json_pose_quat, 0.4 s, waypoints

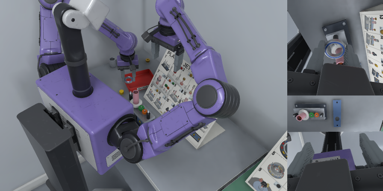R 341 -110 444, 0 0 -100, 0 -100 0, 94. L 371 138 196, 0 1 -100, 78 -63 0, 40. Base. Camera -257 -594 1014, 51 51 -70, 71 -71 0
{"right": {"position": [0.341, -0.110, 0.444], "rotation": [0.000, 1.000, 0.001, 0.001], "gripper": 0.094}, "left": {"position": [0.371, 0.138, 0.196], "rotation": [0.003, -0.902, -0.431, -0.003], "gripper": 0.040}, "base": [0.000, 0.000, 0.000]}

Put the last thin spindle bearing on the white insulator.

{"left": {"position": [0.352, 0.070, 0.185], "rotation": [0.000, -0.903, -0.430, 0.001], "gripper": 0.030}}
